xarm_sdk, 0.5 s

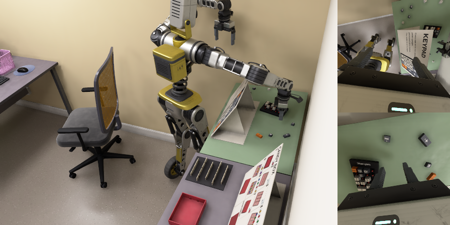R 261 -543 66, 0 1 -100, -88 -48 0, 49. L 260 -131 423, 0 0 -100, 0 -100 0, 110. Base. Camera -1010 -1199 1197, 47 64 -61, 74 -66 -12
right.set_servo_cartesian([261.0, -542.9, 65.5, -179.8, 0.2, -61.5])
right.set_gripper_position(378)
left.set_servo_cartesian([259.8, -130.7, 422.7, 180.0, 0.0, 0.1])
left.set_gripper_position(850)
base.move(0.0, 0.0, 0.0)

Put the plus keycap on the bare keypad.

right.set_servo_cartesian([204.2, -611.0, 53.8, -180.2, 0.2, -104.2])
left.set_servo_cartesian([259.6, -130.7, 421.9, 180.0, 0.0, 0.1])
base.move(0.1, 0.0, 0.0)
